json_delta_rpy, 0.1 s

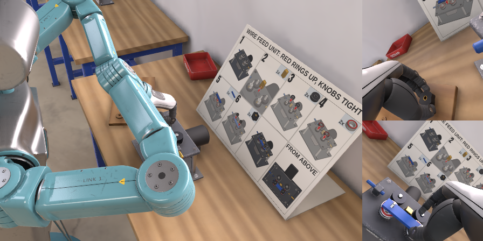R 487 -69 156, 1 2 -100, 100 5 1, 18, tips 15 24 124, 16 70 125, 7 44 68. L 504 167 32, 0 0 -100, -88 -48 0, 25, tips 15 -28 124, 24 -67 125, 6 -68 125. Base. Camera 263 -729 773, 30 70 -65, 93 -38 2

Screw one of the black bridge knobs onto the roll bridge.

{"right": {"position": {"x": -0.6, "y": 0.1, "z": 4.3}, "rotation": {"roll": -0.5, "pitch": 0.2, "yaw": 0.1}, "grip": 0.20, "index": {"index_x": -1.0, "index_y": -0.8, "index_z": 0.0}, "middle": {"middle_x": 0.0, "middle_y": -0.5, "middle_z": 2.5}}, "left": {"grip": 0.10, "thumb": {"thumb_x": 0.1, "thumb_y": -2.3, "thumb_z": -0.3}, "middle": {"middle_x": 0.0, "middle_y": 1.5, "middle_z": -0.2}}}
